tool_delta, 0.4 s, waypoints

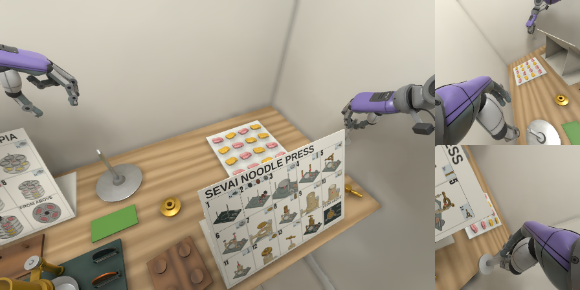R 409 392 436, 22 94 25, -74 -1 67, 4, tips 16 37 124, 24 54 125, 6 58 126, -10 43 56. L -356 257 350, 0 100 0, -77 0 -64, 52, tips 15 -13 125, 24 -80 125, 6 -80 125, -10 -40 66. Base. Head 0 48. Camera 621, 0 74 67, 100 0 0

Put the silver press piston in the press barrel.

R533530418502499502496t500513495i499495498m500492496r500500500 L500500500500500500499t500500500i500501500m500501500r500500499 B499500500 E500500
